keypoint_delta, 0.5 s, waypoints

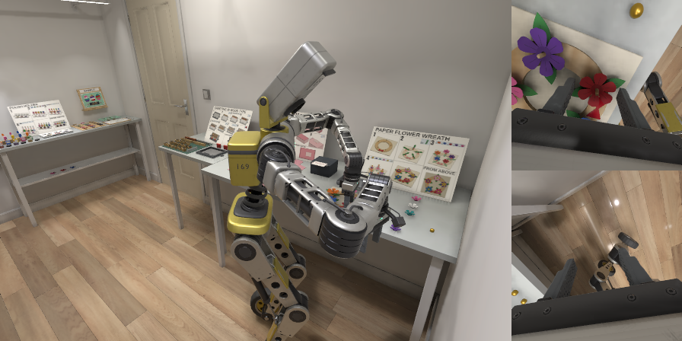R 339 580 702, 0 100 0, -79 0 -61, 66. L 386 639 1044, 0 100 0, -55 0 -84, 66. Base. Camera 672, -2 40 91, 100 4 0

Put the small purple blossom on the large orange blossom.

R500500500 L502486497499500497504500504 B500500500
